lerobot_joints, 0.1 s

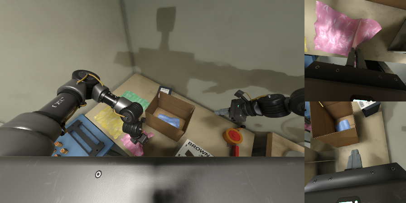R joints 75 87 -92 129 -44 2 68, 388 -364 278, 29 50 -82, 87 -50 0, 0. L joints 73 8 -118 122 -63 -29 -17, 273 69 112, -8 -12 -99, -58 -80 14, 6. Torso joints 900. Base. Head 0 56. Camera 121 0 784, 56 0 -83, 0 -100 0
{"right_j1.pos": 74.8, "right_j2.pos": 86.9, "right_j3.pos": -92.2, "right_j4.pos": 128.6, "right_j5.pos": -43.7, "right_j6.pos": 1.6, "right_j7.pos": 67.6, "right_grip.pos": 0, "left_j1.pos": 72.8, "left_j2.pos": 8.5, "left_j3.pos": -118.2, "left_j4.pos": 122.4, "left_j5.pos": -63.4, "left_j6.pos": -28.5, "left_j7.pos": -16.9, "left_grip.pos": 5, "t1.pos": 899.9, "forward.pos": 0.0, "left.pos": 0.0, "turn_left.pos": 0.0, "pan.pos": 0.1, "tilt.pos": 56.0}

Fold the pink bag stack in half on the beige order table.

{"right_j1.pos": 74.8, "right_j2.pos": 86.9, "right_j3.pos": -92.2, "right_j4.pos": 128.6, "right_j5.pos": -43.7, "right_j6.pos": 1.6, "right_j7.pos": 67.5, "right_grip.pos": 0, "left_j1.pos": 72.8, "left_j2.pos": 8.5, "left_j3.pos": -118.2, "left_j4.pos": 122.4, "left_j5.pos": -63.5, "left_j6.pos": -28.5, "left_j7.pos": -16.8, "left_grip.pos": 1, "t1.pos": 899.9, "forward.pos": 0.0, "left.pos": 0.0, "turn_left.pos": 0.0, "pan.pos": 0.2, "tilt.pos": 56.0}
